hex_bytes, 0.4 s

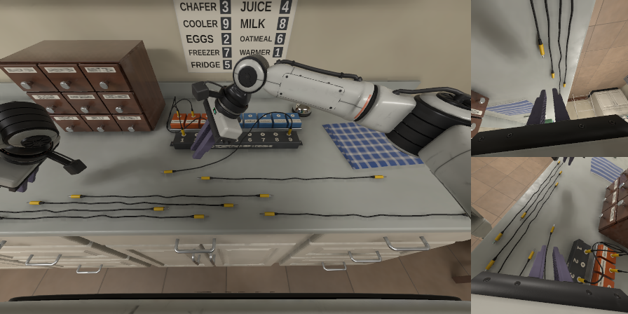R -111 358 322, -55 83 -2, -30 -18 94, 17. L -535 364 221, -71 71 -1, 1 0 -100, 17. Base. Head 0 50. Camera 449, 0 77 64, 100 0 0

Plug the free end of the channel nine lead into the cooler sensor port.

8D681AA347FC9ECAC0DD0800800800800800800DE8800800800800800
